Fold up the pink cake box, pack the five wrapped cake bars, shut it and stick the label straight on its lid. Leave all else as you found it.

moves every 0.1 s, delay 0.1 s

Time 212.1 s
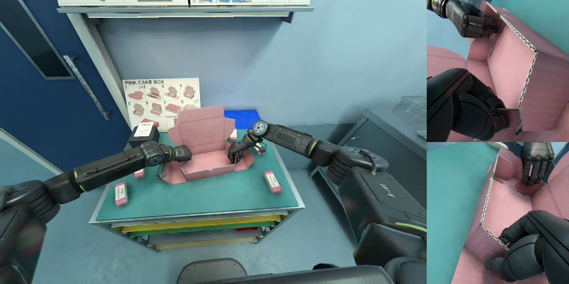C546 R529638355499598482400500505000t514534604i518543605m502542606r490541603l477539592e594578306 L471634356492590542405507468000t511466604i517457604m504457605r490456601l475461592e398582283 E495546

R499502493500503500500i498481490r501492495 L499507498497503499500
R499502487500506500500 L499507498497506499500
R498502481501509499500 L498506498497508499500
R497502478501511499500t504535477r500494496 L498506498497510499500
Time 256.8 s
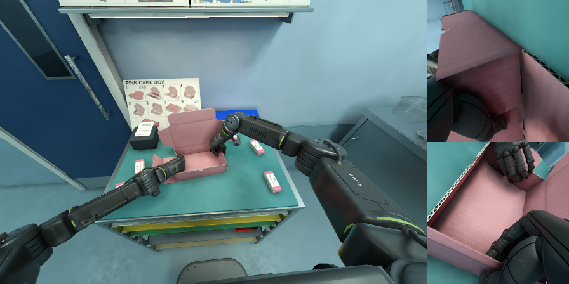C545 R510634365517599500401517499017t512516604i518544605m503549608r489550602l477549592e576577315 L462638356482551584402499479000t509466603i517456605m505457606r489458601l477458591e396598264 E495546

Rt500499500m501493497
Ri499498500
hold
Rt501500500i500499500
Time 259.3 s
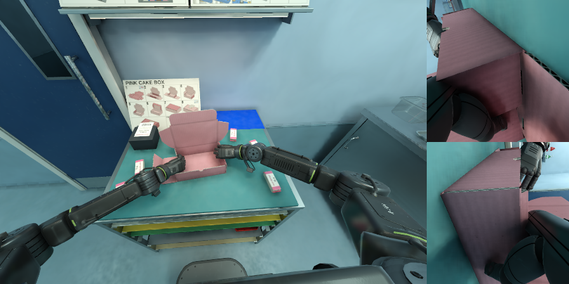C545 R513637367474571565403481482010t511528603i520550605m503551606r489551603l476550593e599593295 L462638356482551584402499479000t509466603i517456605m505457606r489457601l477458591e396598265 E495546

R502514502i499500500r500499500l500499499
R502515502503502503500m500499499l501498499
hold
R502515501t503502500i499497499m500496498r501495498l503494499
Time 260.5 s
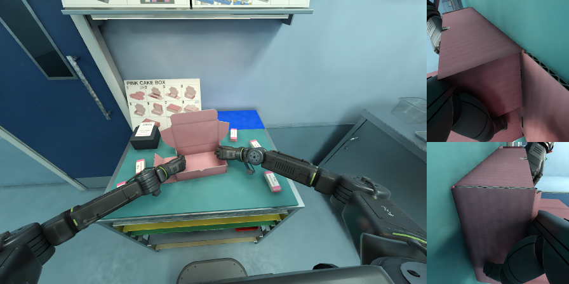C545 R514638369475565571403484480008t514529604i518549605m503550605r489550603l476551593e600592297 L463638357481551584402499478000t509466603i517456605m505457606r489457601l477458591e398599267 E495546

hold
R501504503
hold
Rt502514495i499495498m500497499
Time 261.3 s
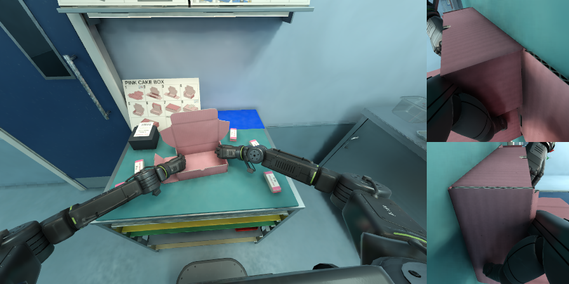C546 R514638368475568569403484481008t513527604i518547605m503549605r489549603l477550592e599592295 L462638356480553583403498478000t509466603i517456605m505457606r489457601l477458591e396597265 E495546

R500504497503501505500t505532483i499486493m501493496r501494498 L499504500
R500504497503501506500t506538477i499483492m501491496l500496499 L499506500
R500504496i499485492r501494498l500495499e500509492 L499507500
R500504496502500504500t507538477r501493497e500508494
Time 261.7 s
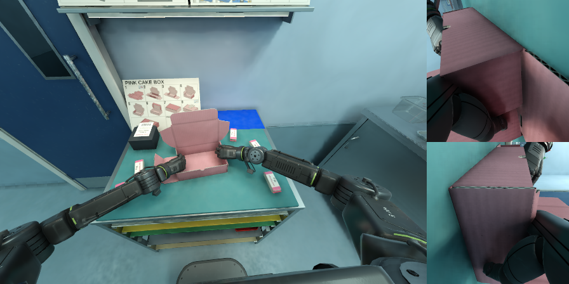C546 R514638368474566570404481482005t513528604i517545604m504547604r489549603l477551593e599593294 L462638356480553583403498478000t509466603i517457605m505457606r489457601l477458591e396598265 E495546

R499504497m500492496l500493498
R499505497
R499506497i502486493
R499507497t508537477
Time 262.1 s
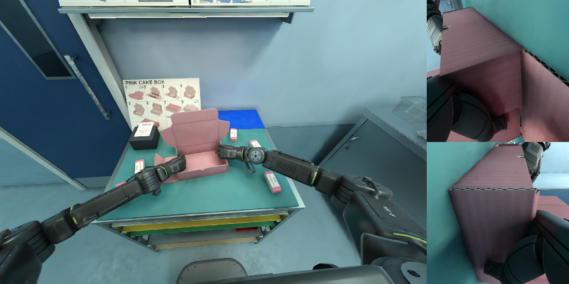C545 R514638368473567569404480483004t512529604i515544603m503547604r490549603l476551593e600592295 L463638356480553582403498478000t508466603i517457605m505457606r489457601l477458591e397598266 E495546

R499508497t506537478i502484492m501491495l501493498
R499509497
R499510497 L499507501
hold
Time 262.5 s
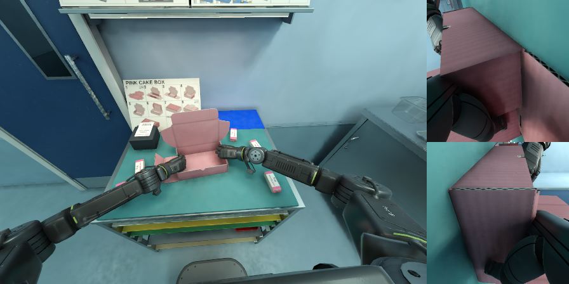C545 R514638369474567570404480483004t512529604i516544603m505547604r490549603l476552593e600592295 L463638356480553582403498477000t508466603i517457605m505457606r489457601l477458591e397598266 E495546

hold
hold
hold
L500507501
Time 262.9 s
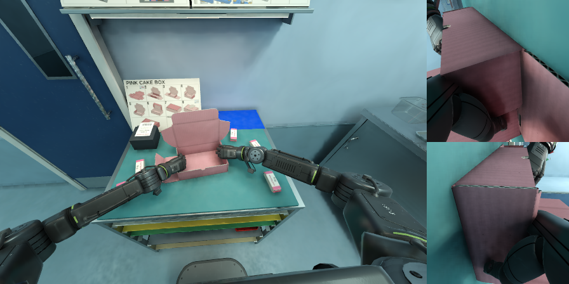C545 R515638370475565572403486479004t514529603i516545604m505547604r490548603l477550592e600590297 L463638357480553582403498477000t508466603i517457605m505457606r489457601l477458591e398598267 E495546

hold
hold
hold
R496513496494503514500
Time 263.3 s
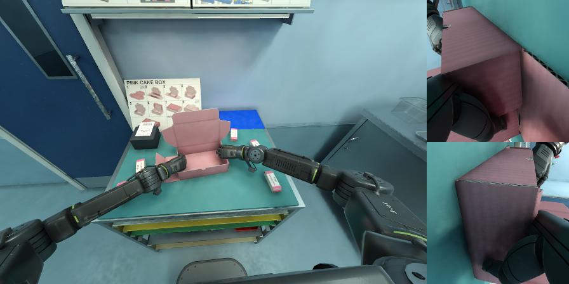C545 R516637370476563574403489478004t516530603i516545604m505547604r490548603l478549592e601590298 L463638357480554582403498477000t508466603i517457605m505457606r489457601l477458591e398598268 E495546

R494512495494502517500t502530484i501486493m499492496r500494498l500496499
R493513495493502520500t501524488i501489495m499494497r500495498
R493513495493502520500t500521491i502492496m499495498r500496498l499496499
R493513495494501518500t500519493i502494498m500497499l499496499
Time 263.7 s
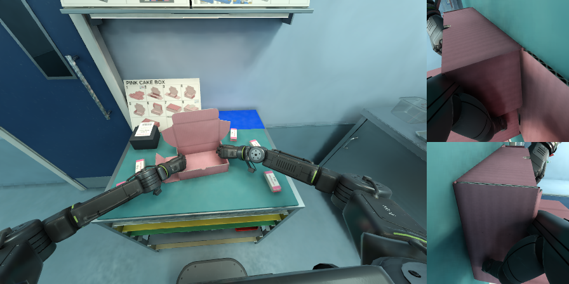C545 R515637370473563573404483479005t515529604i515545604m504547604r490548603l478550592e600593296 L463638357480554582403498477000t508466603i517457605m505457606r489457601l477458591e397598267 E495546

R493513496495500515500t500518494
R494513496t501518494i499497499m500498499r500497499
Rt502518494
Rt502518494i500499499l500496499
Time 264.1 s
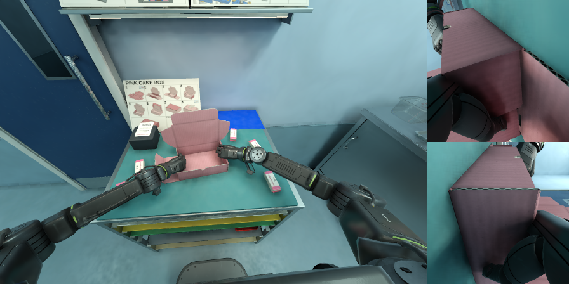C545 R514638369468564570406473481006t512525604i517542603m504546604r489548603l477551593e598598292 L462638357480554582403498477000t508466603i517457605m505457606r489457601l477458591e397597267 E495546

Rt503519494i500498499
Rt504522493i500496499m500498499r501496498
Rt505525491i500495498m500497499
Rt505526490m500497498
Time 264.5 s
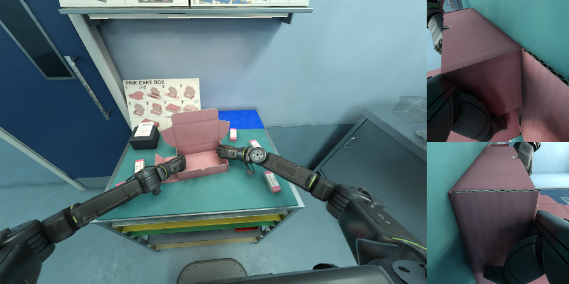C545 R513638369467564569406471482006t510525604i517542603m504545604r489548602l477552593e598599292 L462638356480554582403498477000t508466603i517457605m505457606r489457601l477458591e396597267 E495546

Rt505525491
R494511498501499505500t505524491r500497499
Ri499497498m500498499
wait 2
R494512498
R494513498t505521493i500498499m500499499
Rt504518495i501499500m500499500l500496499
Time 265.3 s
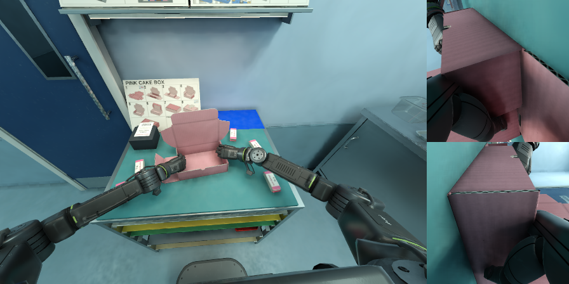C545 R513638369467564569406470483006t510525604i517541602m503545604r489548602l477552593e597599291 L462638356480554582403498477000t508466603i517457605m505457606r489457601l477458591e396597267 E495546

R494514498t504517495i501500500m500499500
Rt504516496i500501500m501500500
Rt504514497i500501501r501498499
Rt504513497i500501501m500501500
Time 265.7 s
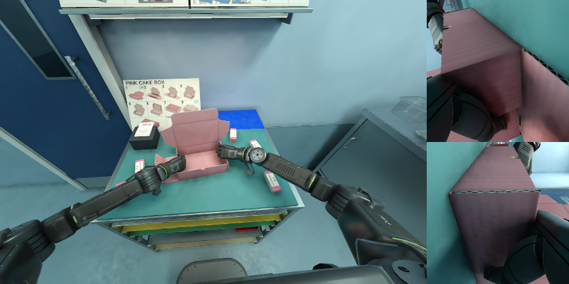C545 R513638369467564569406471482007t510524604i517543603m504545604r489548602l477552593e597599292 L462638357480554582403498477000t508466603i517457605m505457606r489457601l477458591e396597267 E495546

Rt504514496
Rt503514497r500498499
hold
hold
R496514499501499506500t505522493i500496498m500497499
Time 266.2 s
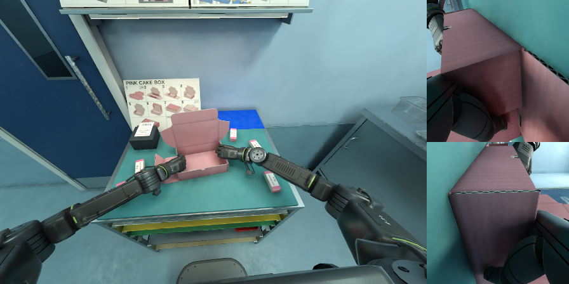C545 R513638369467564569406470482008t510524605i517543604m504546604r490549602l477552593e597599292 L462638356480554582403498477000t509466603i517457605m505457606r489457601l477458591e396598267 E495546

R496514499501499507500t506530488i499492496m500495498r500496499
hold
hold
R497515499t506529488r501496498
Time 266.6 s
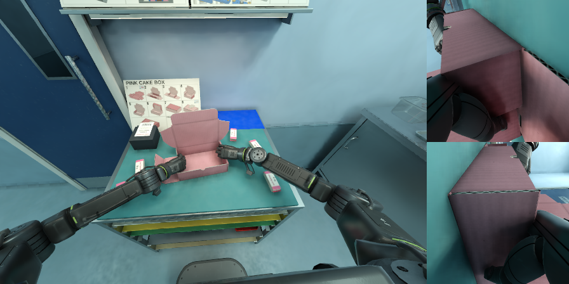C545 R513638369466564569407469482005t509525605i516541602m503545604r489548603l477552593e597600292 L462638356480554582403498478000t509466603i517457605m505457606r489457601l477458591e397598267 E495546

R497515499500499508500t506527489i501495498m500497499
Rt505526490i501496498m500498499
Rt505524491i500496498r500497499
Rt504523492i499497499
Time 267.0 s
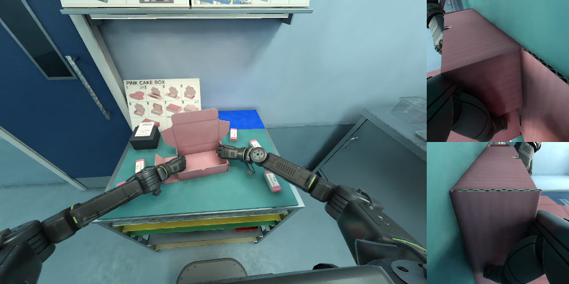C545 R514638370466563570406471481006t511525605i518541603m503545604r490548602l478552593e598600292 L463638356480554582403498477000t509466603i517457605m505457606r489457601l477458591e397598267 E495546

Rt503522492i499498499m500498499
hold
Rt503521493
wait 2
R496516498497500506500t501511497i500499499m500499499r500498499l500498500
R496515498498500503500t500501500i500501500m501500500r501500500l500501500
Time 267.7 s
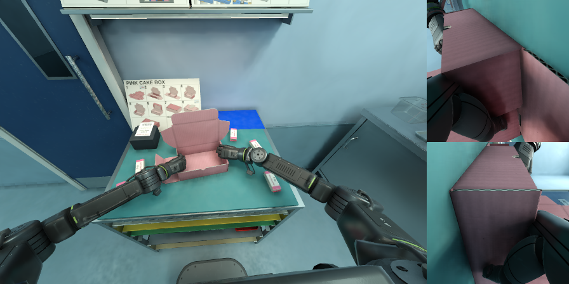C545 R514638370466562571406471481006t511525605i517542603m503545604r489548603l478552593e598600291 L463638356480554582403498477000t509466603i517457605m505457606r489457601l477458591e397598267 E495546

R496515498499500500500t500499500m500501500r500501500
R496515499500500499500t500499500i500501500m500501500r500502500l500502500
R497514499501500498500e497503499
R497514499502500498500l500501500e498501500
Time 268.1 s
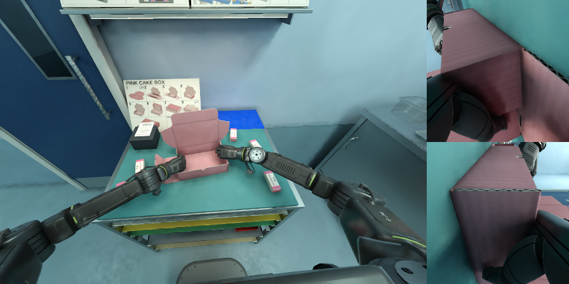C545 R514638369470565570405477481010t511523605i517545603m503547604r490551603l478554593e598595295 L462638356480554582403498477000t509466603i517457605m505457606r489457601l477458591e397598267 E495546

R497514499502500499500e497505498
hold
Rt500501500
hold
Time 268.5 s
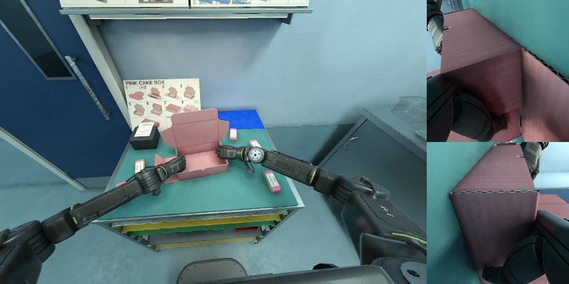C545 R514639369472568568404477483010t511523605i517545603m503548604r489551603l478555593e599593296 L462638356480554582403498478000t509466603i517457605m505457606r489457601l477458591e396598267 E495546

hold
Ri500498500
hold
Rt501501500
Ri500498499
hold
Rt502505499i501503501m500501501r500496499l499495499
Rt502512497i501500500m500499500r500492499l499490499
R497514500505500502500t502518495i500497499m500498499
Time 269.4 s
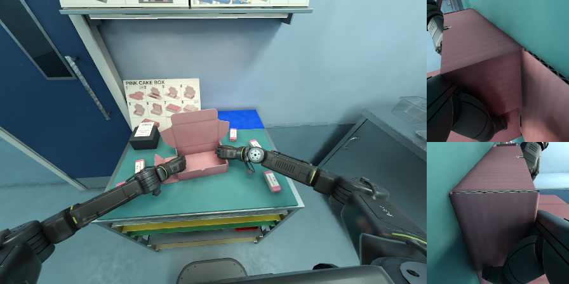C545 R513639369472568568404477483010t512524605i517545604m503548605r489550603l478553592e599593296 L462638356480553582403498478000t509466603i517457605m505457606r489457601l477458591e396598267 E495546

R497514500505499503500t503519494i500495498m500497498r500497499l500498499
R497515500505500504500t503518494m500498499r501496498l500496499 L499507503503501501500
Rt503516495i500498500
R497515500t502515495i500499500m500499500r501497499l500497499
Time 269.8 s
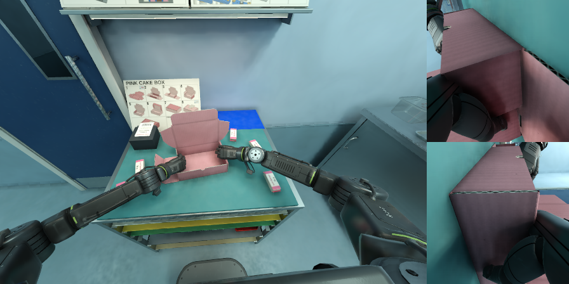C545 R513639369471567569404477482007t512525605i518543603m503546604r489548603l477551592e599594296 L462638356480553582403498478000t509466603i517457605m505457606r489457601l477458591e397598267 E495546

R497515500503500504500t502514496l500496499
Rt501512497i499500500m501500500
Rt499510497l499498499
Rt498508498i499500500r500498499l499498499
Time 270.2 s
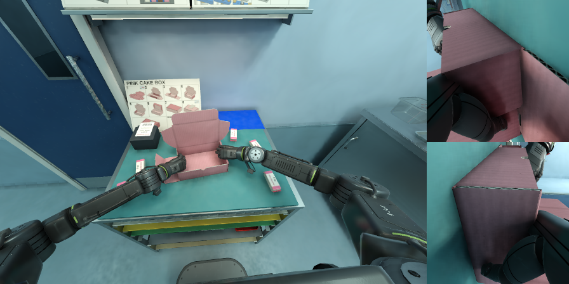C545 R514638370473564571404482479007t515526605i517545604m504547605r490548603l478550592e600593297 L463638357480553582403498477000t509466603i517457605m505457606r489457601l477458591e397598268 E495546

Rt498507498m499500500
Ri501500500l499498500
Rl499499500
hold
Rl499498499
hold
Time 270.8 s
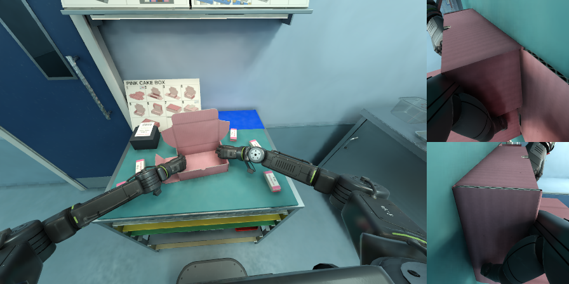C545 R514638370473564572404482479008t515526605i518546605m503548605r490549603l478551592e599593297 L463638357480553582403498477000t509466603i517457605m505457606r489457601l477458591e397598268 E495546

hold
R496512497t499504499r500499499l499499500
R496508497t501500500r500501500l500500501
R496504497498501506500t500499500i500501500m500501500l500501500
R497501498500501504500
R497497498i500502500m500501500l500501500
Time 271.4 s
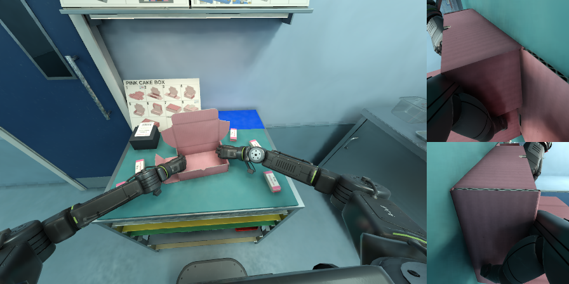C545 R514638369472567569404478483011t514524605i518546605m503548605r489550603l478552592e599593295 L463638356480554582403498478000t509466603i517457605m505457606r489457601l477458591e396598266 E495546

R498492498i500501500l500499500
R498487498t500495499i500507500m500507500r500507500l500506500
R498483499501499500500t499489499i500514500m500513500r500512500l500511500
R499481500489499496500t499487499i500517500m500514500r500509499e503474515
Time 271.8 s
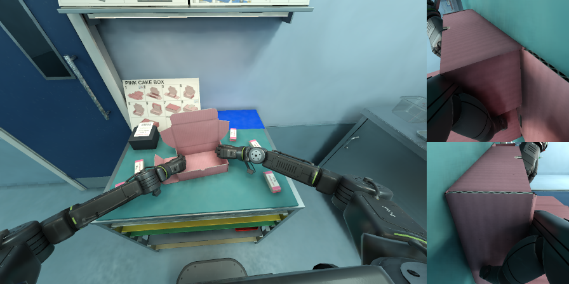C545 R513635368471565570404478481019t514521604i518552605m503553605r490554603l478556592e600591295 L463638355481553582402498478000t509466603i517456605m505457606r489457601l477458591e396597266 E495546

R499483502477498492500t499494500i499514500m500509500r500508499l499508499e496468524
R499485504467498489500t499500500i500507500
R498486505461498487500i500499500
R498486505459498486500
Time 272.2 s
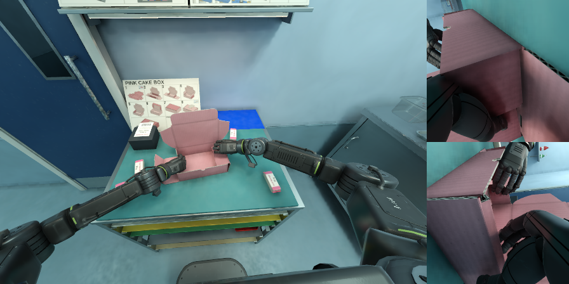C545 R513631368476582552403481484040t513513604i518567605m503564605r489564602l477565591e597582303 L463638355480553582402498478000t509466603i517456605m505457606r489457601l477458591e396598266 E495546

R498486505459498486500t500501500
R498486505459498486500
R497486504460498487500i500499500
R497488503465498489500e445480527
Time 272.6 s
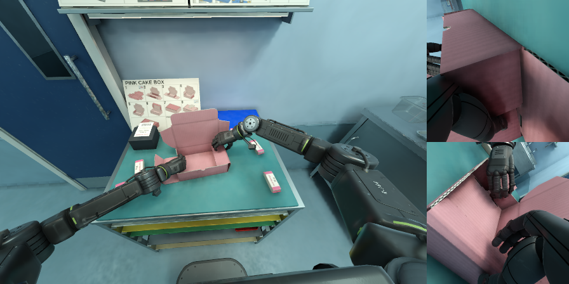C545 R514627368489599511401490488037t513514604i518564605m503564605r489564602l477566591e584576313 L463638355480553582402498478000t509466603i517456605m505457606r489457601l477458591e396598265 E495546

R497491502471498491500e447482522
R497494501475498492500e446480518
R497488501481499493500t500496500i500505500m500504500r500505500l500505500e454472516
R494471498490501495500t500490500i500510500m500510500r500510500l500508501e484463510
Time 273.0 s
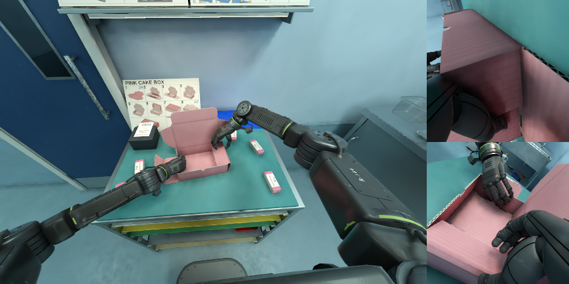C545 R513625367497598481401495488037t513514604i518564605m503564605r489564602l477566591e571571318 L463638355480553582402498478000t509466603i517457605m505457606r489457601l477458591e396598265 E495546

R487460493502503497500t500485500i500515500m500515500r500515500l500511499e516460503
R473467481516507500500t500482500i500517500m500517500r500516500l500511497e542462496
R461483470525509502500t500484499i500514500m500516500r500514500l500512494e547467491
R454501464530511503500l499510495
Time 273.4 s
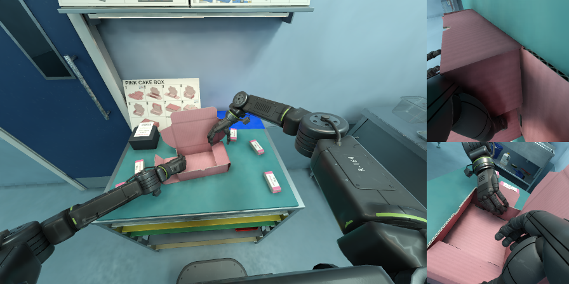C545 R510615366502597478400500491067t513500605i518580605m503579605r489579602l477577591e571560320 L463638355481553582402498478000t509466603i517456605m505457606r489457601l477458591e396598265 E495546

R455517465528510505500i500504499r500506500
R466537475519506505500l499504498
R480551486
R490554494504500503500e492528501
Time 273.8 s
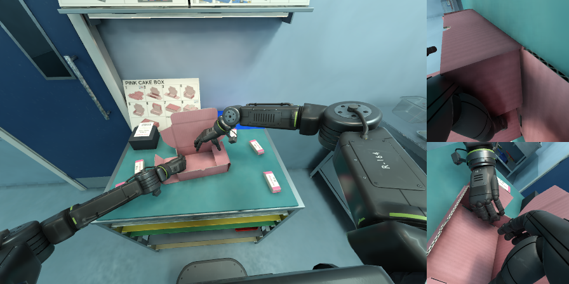C545 R497619357499600507400499502081t513490603i518588604m503589605r489590602l477585587e579553318 L463638355480553582402498478000t509466603i517456605m505457606r489457601l477458591e396598266 E495546

R496545498
R498529499
hold
hold
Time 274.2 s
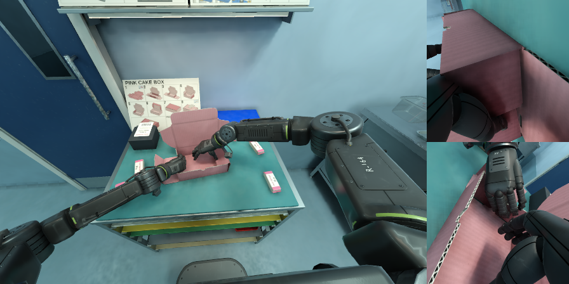C545 R495632356497599510400497502081t512488603i518589604m503589605r489590602l476588586e577560319 L463638355480553582402498478000t509466603i517456605m505457606r489457601l477458591e396597266 E495546

hold
hold
hold
Rt501501500
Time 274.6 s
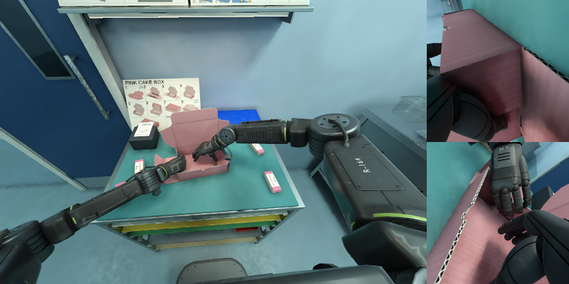C545 R495634356497599510400497502081t512489603i518589604m503589605r489590602l476588586e577561319 L463638355480553582402498478000t509466603i517456605m505457606r489457601l477458591e396597266 E495546

R500499500
R500493500
R500484500
R500474500
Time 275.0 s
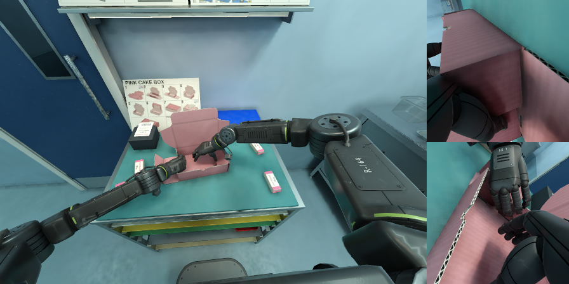C545 R495633356497599510400496502081t513491603i518589604m503589605r489590602l476588586e577561318 L463638355480553582402498478000t509466603i517456605m505457606r489457601l477458591e396597266 E495546

R501466499t500499500
R505459500t500499500e511475498
R516456501499500504500
R539461504498499516500
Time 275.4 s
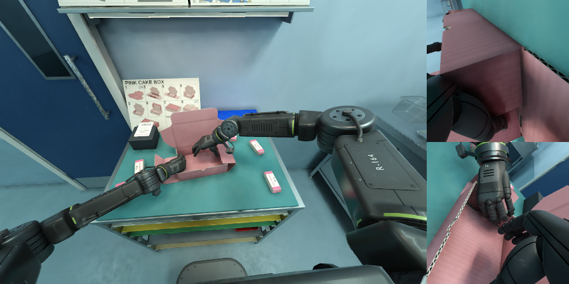C545 R496623356496599511400496502081t513490603i518589604m503589605r489590602l476588586e580556318 L463638355481553582402498478000t509466603i517456605m505457606r489457601l477458591e396597265 E495546

R562472506497498529500
R579487508497498539500
R584500510497499542500
R574508510498499538500
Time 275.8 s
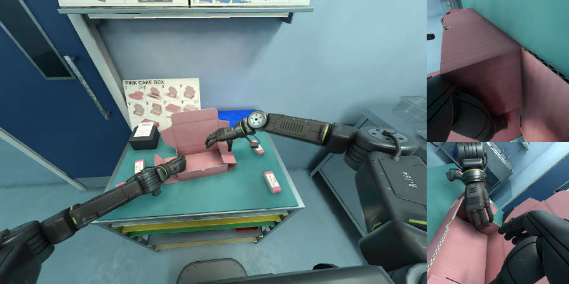C545 R512614357467594507406467501081t513490603i518589604m503589605r489590602l476588586e598563309 L462638355480553582402498478000t509466603i517456605m505457606r489457601l477458591e396597266 E495546

R557512508499500530500e516550466
R535510505e506534479
Re501520489
hold
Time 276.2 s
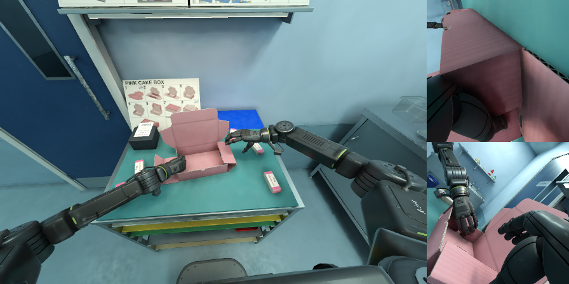C545 R529616359440580505420440501081t513490603i518589604m503589605r489590603l476588586e606579296 L462638355481553582402498478000t509466603i517456605m505457606r489457601l477458591e396597265 E495546

R501502501500500501500
R499501501500500501500
hold
hold
